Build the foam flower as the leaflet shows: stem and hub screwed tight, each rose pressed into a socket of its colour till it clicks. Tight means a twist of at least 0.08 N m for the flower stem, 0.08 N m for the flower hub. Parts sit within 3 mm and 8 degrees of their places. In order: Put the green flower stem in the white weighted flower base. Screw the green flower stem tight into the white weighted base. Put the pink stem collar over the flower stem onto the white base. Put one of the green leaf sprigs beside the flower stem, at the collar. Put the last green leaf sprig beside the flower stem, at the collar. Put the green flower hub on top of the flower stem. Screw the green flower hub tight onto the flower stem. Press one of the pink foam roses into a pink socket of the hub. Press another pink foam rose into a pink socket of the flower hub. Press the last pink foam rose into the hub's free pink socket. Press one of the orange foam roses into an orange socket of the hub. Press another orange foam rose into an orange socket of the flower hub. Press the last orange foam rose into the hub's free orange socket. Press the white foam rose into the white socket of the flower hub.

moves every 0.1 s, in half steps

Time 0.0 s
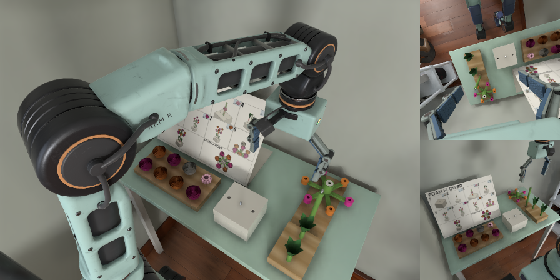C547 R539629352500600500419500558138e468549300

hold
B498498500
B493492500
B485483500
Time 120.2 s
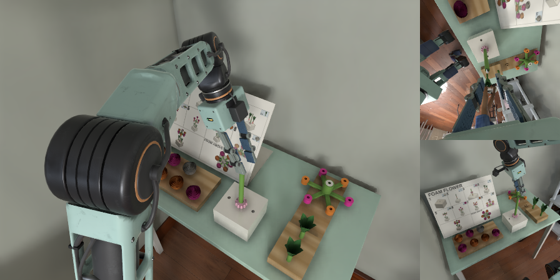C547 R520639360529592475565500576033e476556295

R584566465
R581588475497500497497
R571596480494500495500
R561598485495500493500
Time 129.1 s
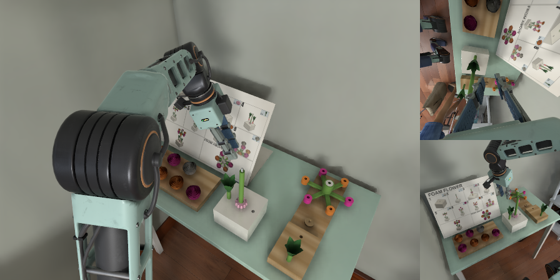C547 R514647379535594496509500600030e475557299

R606496452499418507500
R597502439499422504503
R584508432499426501500
R573512429500428500500
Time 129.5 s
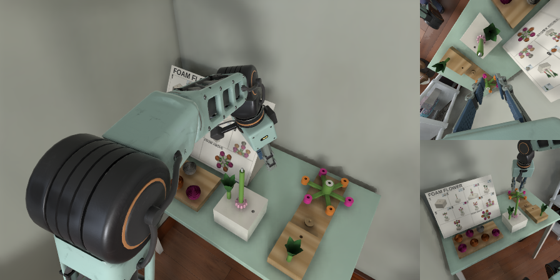C547 R535647367528595515453500588033e478552283

R565514424500430500496
R556514419501434499500
R547516416500436497500
R543518412501436496500
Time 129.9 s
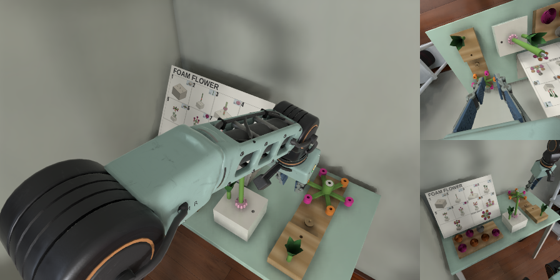C547 R546650352519595526420499560029e478550274

R535522409503436497500
R528526405504436498500
R521530404507436498500
R515542398508432499500
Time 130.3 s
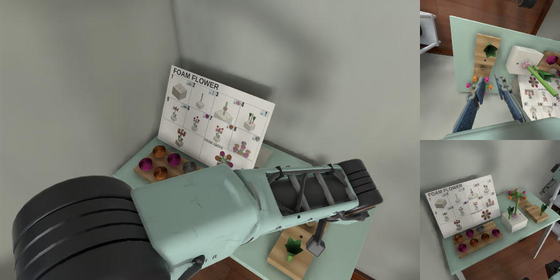C547 R554656330504593536401500511029e481550269

R505554400508430499500
R491576423508436499500
R481588452507446501500
R482584490504466501500
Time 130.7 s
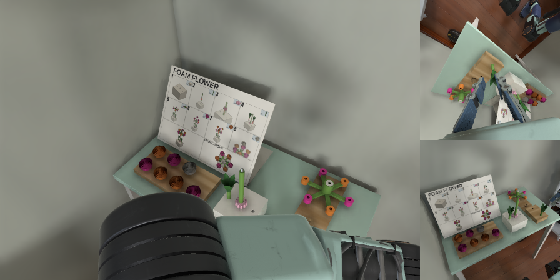C547 R553671313485590541406500465029e495554268

R487570515500484500500
R488550519
R492534515e521510500
R498516509
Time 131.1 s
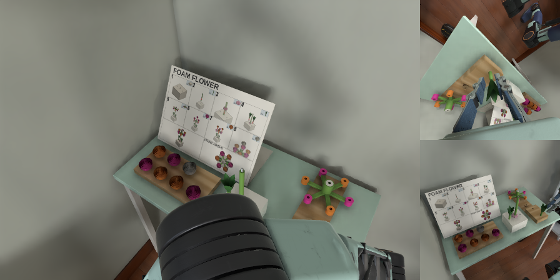C547 R551682316482590540409500458029e503558270

hold
hold
hold
hold
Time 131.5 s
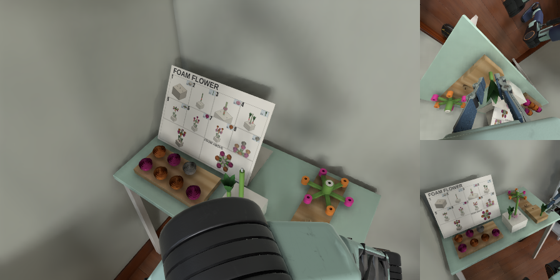C547 R551683317482590540409500459029e504558269

R495516506500500500503
R490534515500500500495
R488542519
R490540518
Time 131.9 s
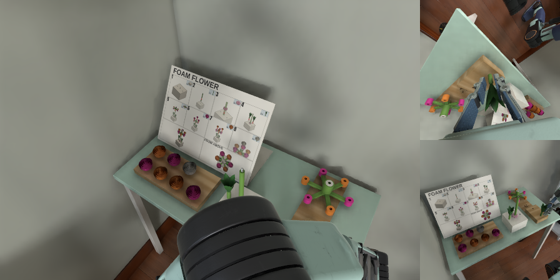C547 R549689319482590540409500459024e507560271

R492530515
R495520509500500500476
R497508503
hold
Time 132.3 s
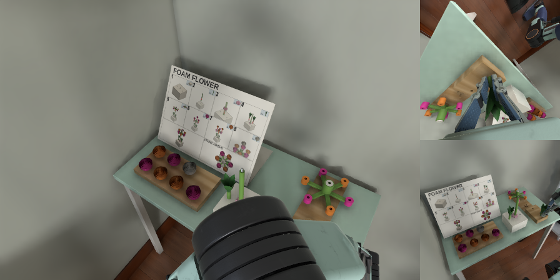C547 R548694321482590540409500459012e510562272

hold
R500498500
R500480500
R499458501
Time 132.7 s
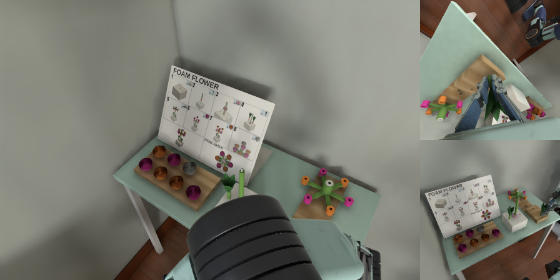C547 R548692321482590540409500459011e509561272

R495446506
R488444516500496500500
R472448544500494500500
R453456571501494501500
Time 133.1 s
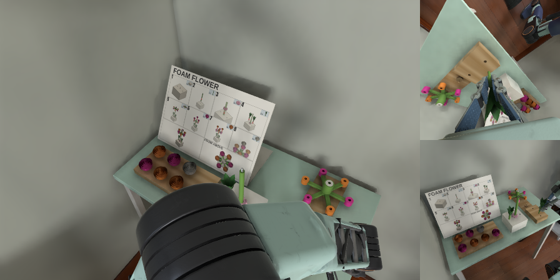C547 R543680328481590539410500456011e500556272

R443458589501494501500
R442458593500494500500
R444466587500494500500
R448478580501494501500
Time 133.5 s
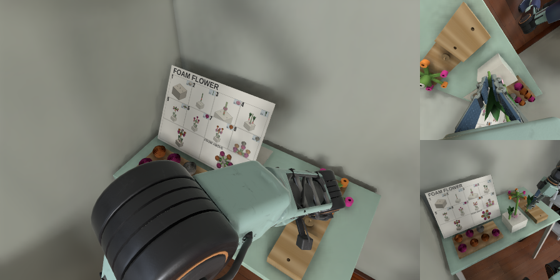C547 R532672345480590538412500453011e492554276

R464498556
R479516532501498501500
R491524513
R499522504
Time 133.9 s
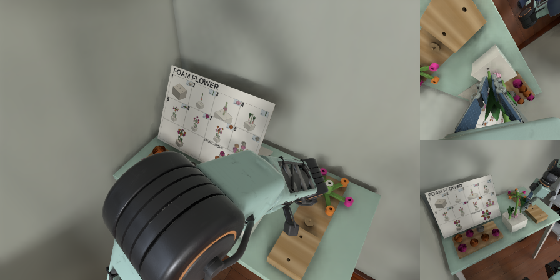C547 R527675354478590538413500451011e493555279

R501512499
R501506499
hold
hold
hold
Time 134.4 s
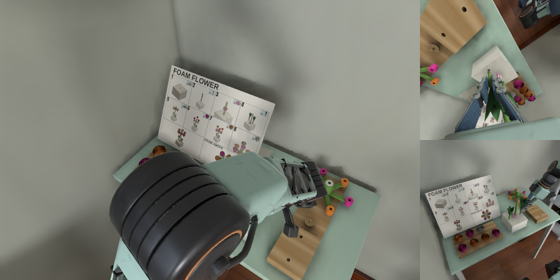C547 R527676354479590538413500451011e495556280

hold
R501500499
R503502497
R503508497
R501512499
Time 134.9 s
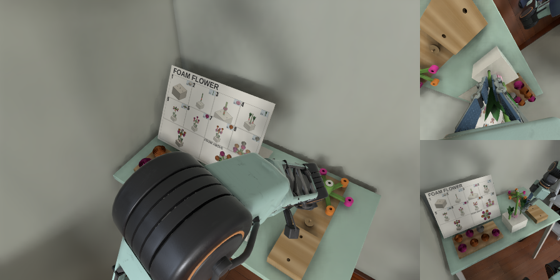C547 R527677353478590538413500451011e495556280

R500512500
R500510500
R500514500
R500500500
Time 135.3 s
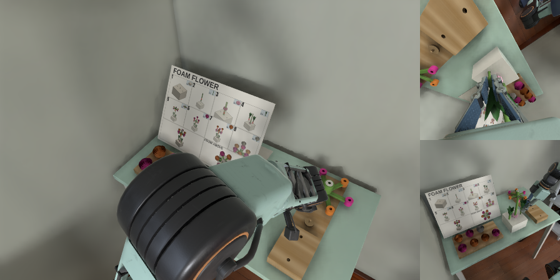C547 R527678353478590539413500451011e496556280

hold
hold
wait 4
R499500501
R499500504
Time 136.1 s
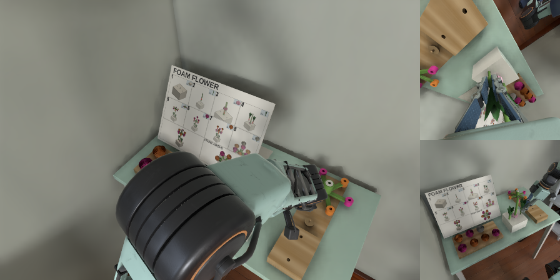C547 R527678353479590538413500451011e496556280

R500504503
R500508500
R500512500
R500512500
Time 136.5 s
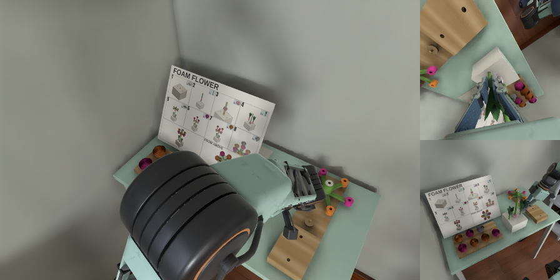C547 R527679354479590538413500451011e497557280

R500512500
R500510500
R500512500
R500512500
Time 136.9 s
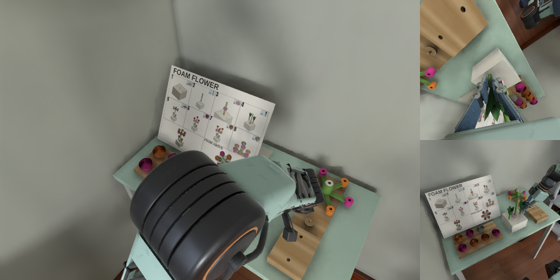C547 R527682354479590538413500451011e498557281

R500512500
R500510500
R500510500
R500512500
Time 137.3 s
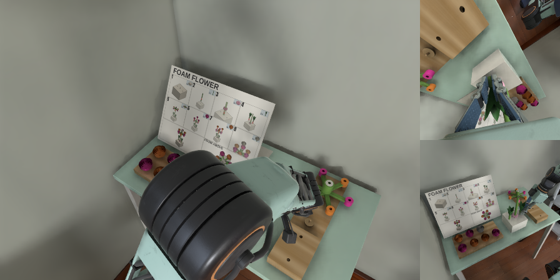C547 R527684354479590538413500451011e500558282

hold
R500508500
hold
hold
R500500500500500500500
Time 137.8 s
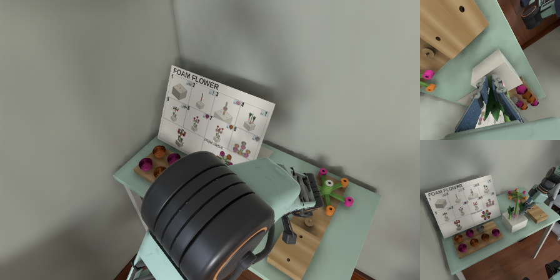C547 R527684354478590539413500451011e500558282

hold
hold
hold
R501500501500500500515
R501500501500500500514
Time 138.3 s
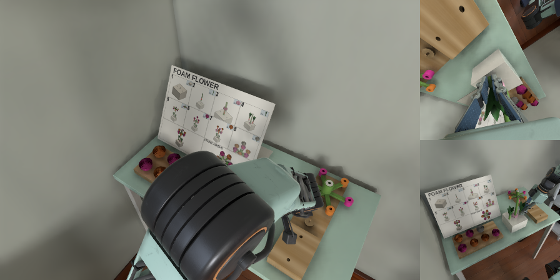C547 R527684354478590539413500451014e500558282

hold
hold
R500498497
R504486490
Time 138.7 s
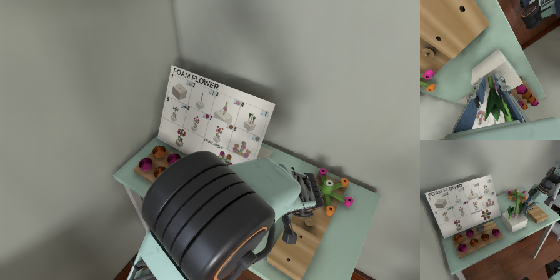C547 R527684354478590539413500451026e500558282

R510468482499498499500
R521446473497494497500
R534434471494488498509
R566456489488474492500
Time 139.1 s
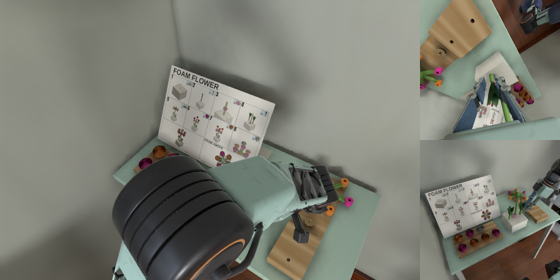C547 R532673348478591536415501447027e495555278

R593490515484460488513
R606508540482456487500
R604510552484460485503
R600510559488464484500
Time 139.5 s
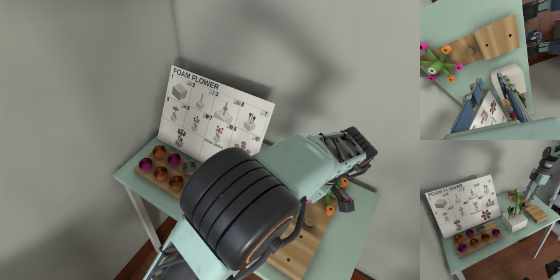C547 R553672355479596518435499424043e509565289

R600510562489468482500
R598508565490470481500
R592510568492470482503
R588514567492470482500
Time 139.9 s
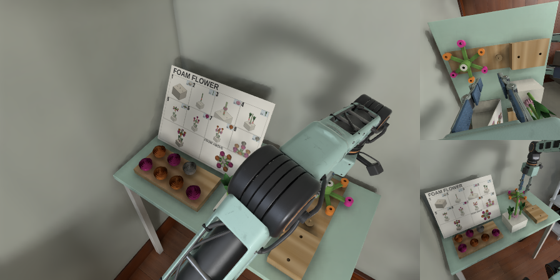C547 R573674369488599505454499411046e521583304

R582518564493470481500
R561526551496474483500
R539534534499480486500
R519534517501490490500
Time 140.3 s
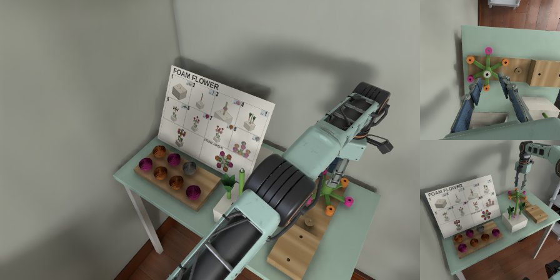C547 R587679379498600500472499404046e527602316

R505528510501496496500
R502516504
hold
hold
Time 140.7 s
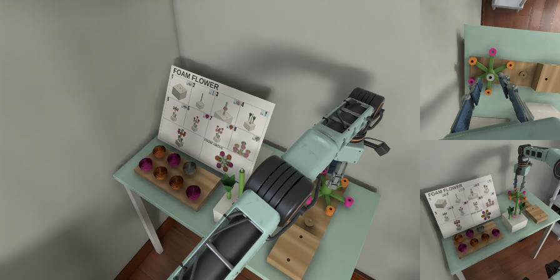C547 R588683380500600500473500404046e527603317

hold
hold
R500516500500500500503
R499534499500500500496
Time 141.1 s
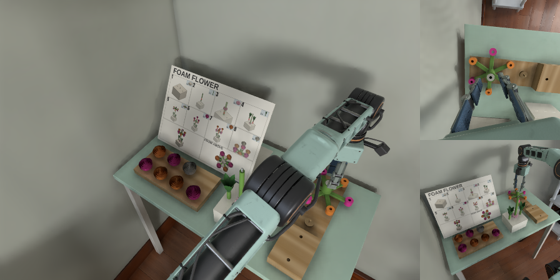C547 R588684380500600500473500404046e527603317

R499544499
R500540500
R499532501
R499522501500500500460
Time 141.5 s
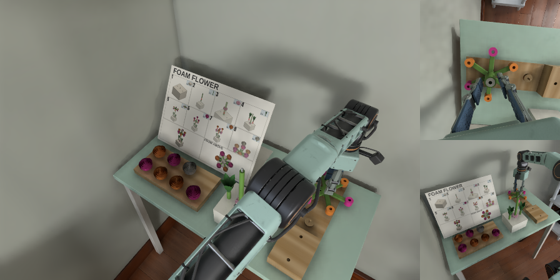C547 R587693380500600500473500404042e528606317

R500510500500500500460
R500504500500500500464
hold
R500498500
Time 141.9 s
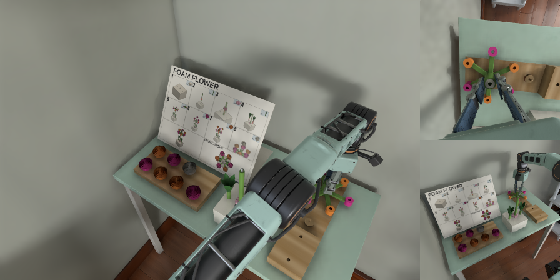C547 R587694380500600500473500404029e528606317

R500480500
R499456499
R493432496
R483418493
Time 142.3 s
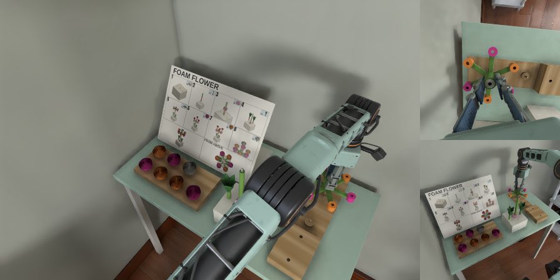C547 R587686380500600500473500404028e527602316

R465406485
R450400478
R437400474
R432406472
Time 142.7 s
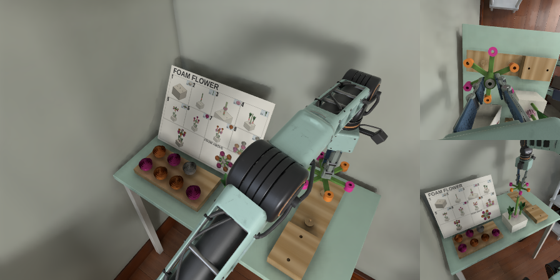C547 R577665376501600501473501404028e518584310

R426412472
R420416472
R415420476499498501500
R414422477
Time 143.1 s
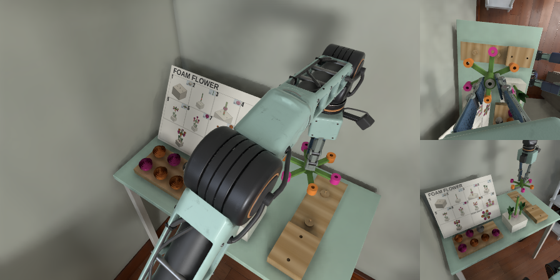C547 R560646370501600501474501403028e505568300

R409426479
R407430482
R403436483
R400442484
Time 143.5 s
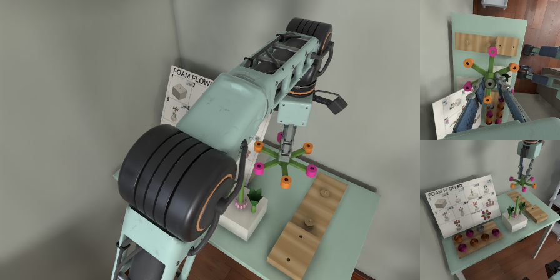C547 R540631365501600501474501403028e491558291

R397460487
R399480491
R422510495
R452532497
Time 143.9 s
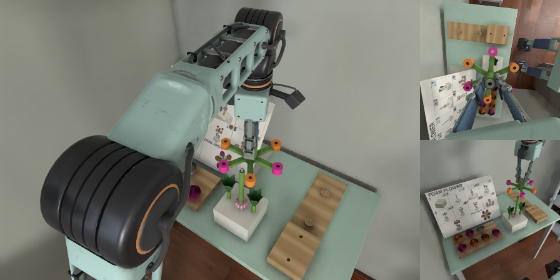C547 R520627363501600500474500403028e480553284

R479536500
R492526501
R499514501
hold
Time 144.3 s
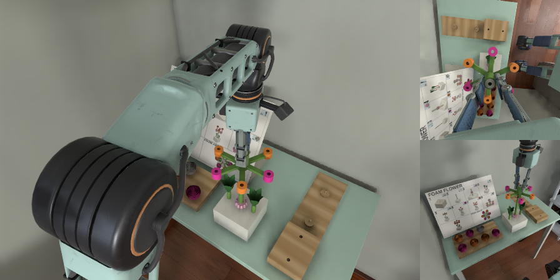C547 R517632363500600500474500403028e480552283

hold
hold
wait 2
R500502497500498500500
R500504497
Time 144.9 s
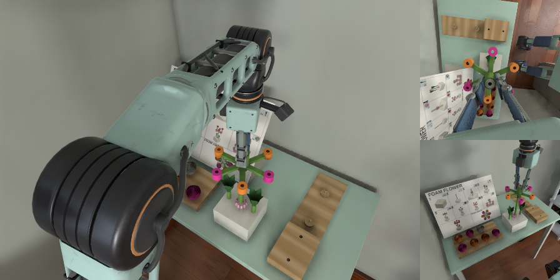C547 R517633363500600500475500403028e480552283

R499508499
R500510500
R500510500
R500510500
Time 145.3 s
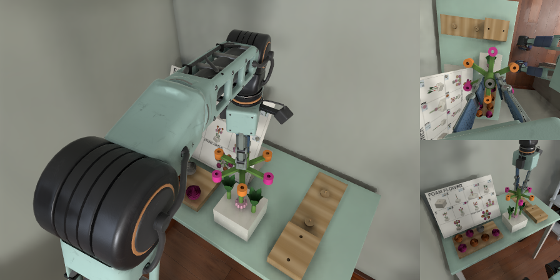C547 R517635363500600500475500403028e480553283

R499512499
R500510500
R500508500
R500500500
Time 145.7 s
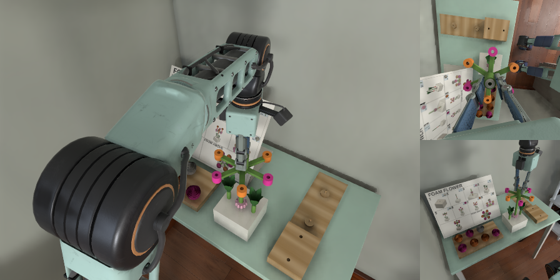C547 R517636363500600500475500403028e480552283

hold
hold
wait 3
R500500500500500500507
hold
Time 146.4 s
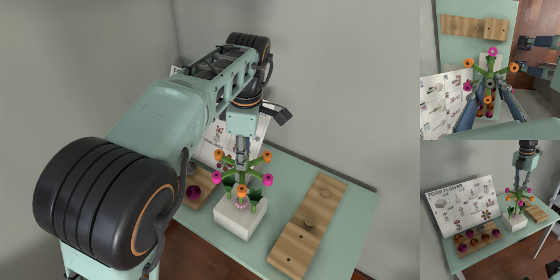C547 R517636363500600500475500403029e480552283

R500500500500506500500
R500500500500532500500
R500500500500562500500
R500500500500588500500
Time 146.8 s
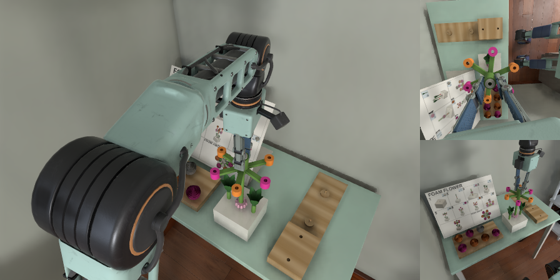C547 R517636363500600500453500412029e480552283

R501500499500602500500
R500500500500610500500
R500500500500608500500
R500500500500610500500
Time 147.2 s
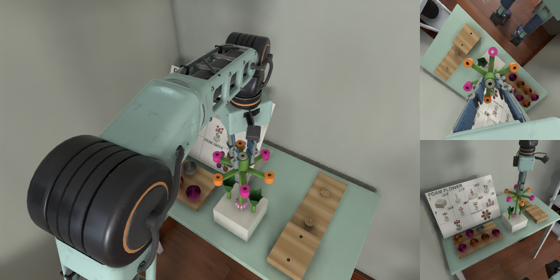C547 R517636362500600500404500473029e478552284

R501500499500608500500
R500500500500608500500
R500500500500610500500
R500500500500610500500
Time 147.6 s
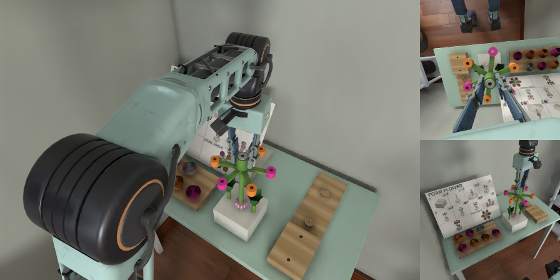C547 R517636362500600500410500543029e477552284

R500500500500608500500
R500500500500610500500
R500500500500610500500
R500500500500610500500
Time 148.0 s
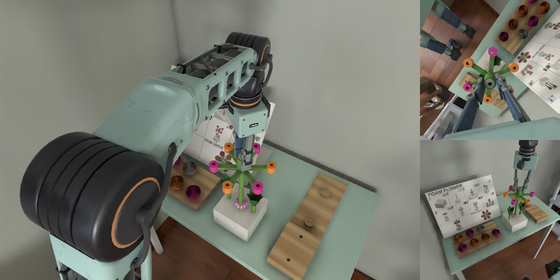C547 R517636362500600500470500596029e476552285

R500500500500610500500
R500500500500610500500
R500500500500610500500
R500500500500610500500
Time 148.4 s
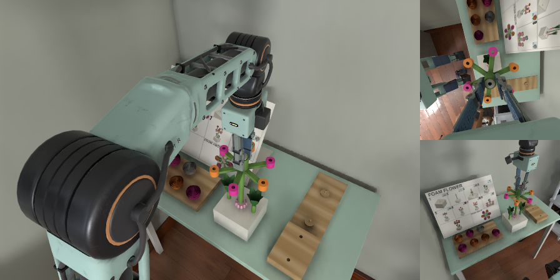C547 R516636362500600500559500580029e476552286

R500500500500608500500
R500500500500610500500
R500500500500606500500
R500498500500596500500
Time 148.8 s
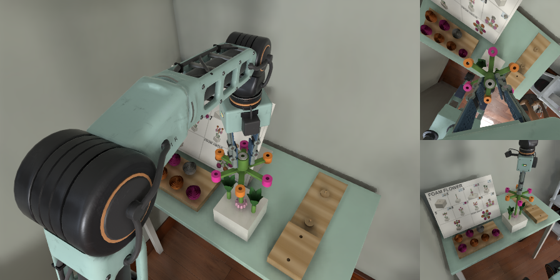C547 R516636362500600500599500512029e475552286

R500500500500582500515
R500500500500550500513
R500500500500518500500
hold
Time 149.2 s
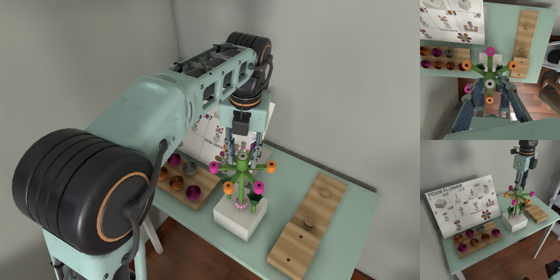C547 R516636362500600500596500473042e474552286

hold
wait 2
R500500500500468500500
R500500500500436500500
R500500500500414500500
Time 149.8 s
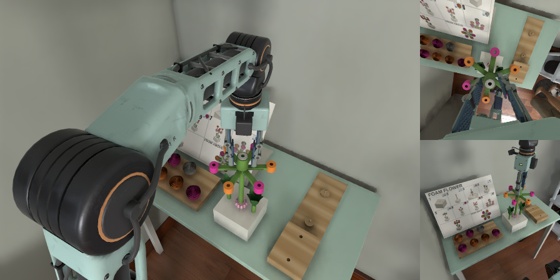C547 R516636362500600500599500489042e474552286

R500500500500402500500
R500500500500394500500
R501500501500392500500
R501500501500394500500
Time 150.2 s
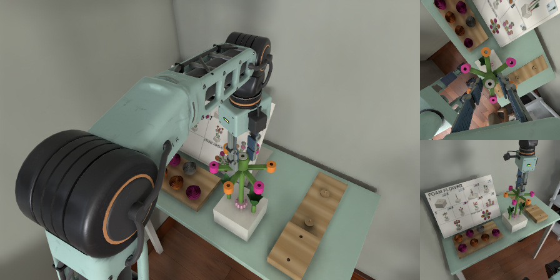C547 R516636362500600500581500558042e475552286

R500500500500394500500
R500500500500394500500
R500500500500394500500
R500500500500394500500
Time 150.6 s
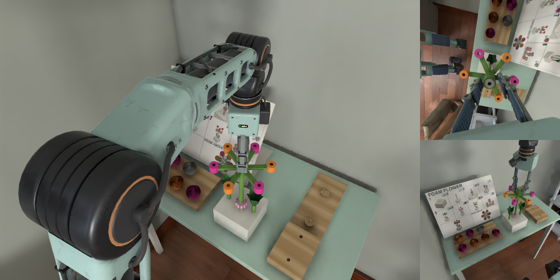C547 R517636362500600500504500600042e476552285

R499500499500394500500
R500500500500396500500
R500500500500396500500
R500500500500394500500
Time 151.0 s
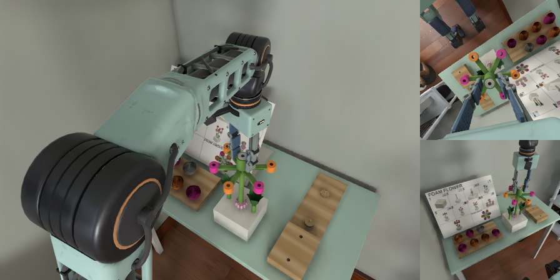C547 R517636362500600500439500580042e477552285

R500500500500394500500
R500500500499394499500
R500500500499394499500
R500500500500396500500
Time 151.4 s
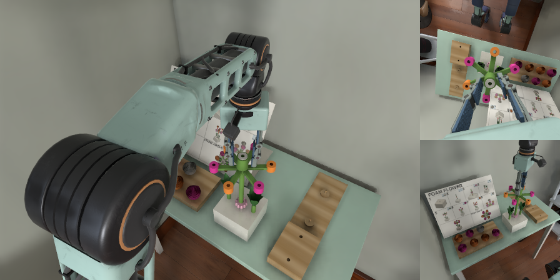C547 R517636362500600500401500512042e478552284

R500500500500394500500
R500500500500394500500
R500500500500394500500
R500500500500394500500
